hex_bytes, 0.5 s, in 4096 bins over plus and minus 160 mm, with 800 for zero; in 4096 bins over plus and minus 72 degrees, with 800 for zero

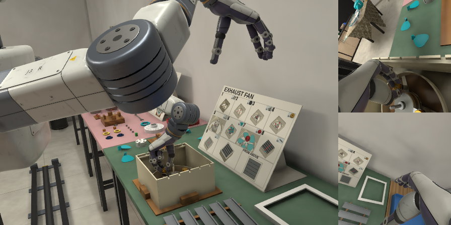R 154 86 677, 0 100 0, 98 0 17, 96, tips 15 -12 123, 21 106 124, 4 106 125, -13 107 122, -28 104 102. L -57 482 919, 1 99 -14, 92 -7 -39, 8, tips 15 -34 124, 24 -57 126, 5 -57 125, -10 -42 56, -22 -42 51. Base. Camera 1346, -2 29 96, 100 8 0

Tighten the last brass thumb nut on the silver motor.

8008008008008008000008008008008008008008008008008008008008008008007FA8037FE82C84F5BFDD78188EA8418187518367FF79881880280C803800800800800800800
